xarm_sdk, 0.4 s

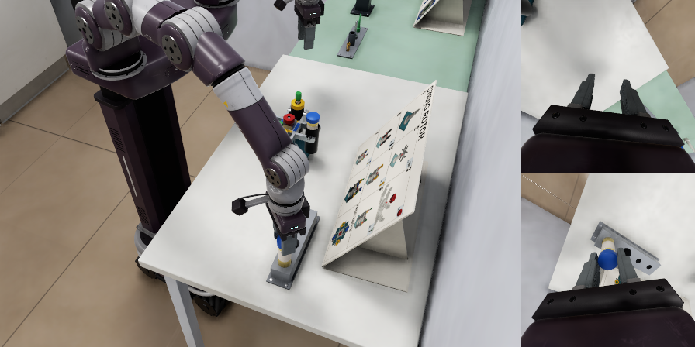R 573 -288 119, 0 0 -100, -79 61 0, 33. L 271 330 183, 0 0 -100, -73 68 0, 47. Base. Camera 858 -773 920, -39 56 -73, 84 55 -3
right.set_servo_cartesian([572.6, -288.2, 119.0, 179.8, -0.2, -127.8])
right.set_gripper_position(302)
left.set_servo_cartesian([271.5, 330.5, 183.2, -179.9, -0.2, -133.0])
left.set_gripper_position(426)
base.move(0.0, 0.0, 0.0)

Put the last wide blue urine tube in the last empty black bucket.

right.set_servo_cartesian([572.2, -287.6, 161.2, 179.8, -0.1, -127.8])
right.set_gripper_position(247)
left.set_servo_cartesian([271.4, 330.5, 183.2, -179.9, -0.2, -133.0])
base.move(0.2, -0.1, 0.0)
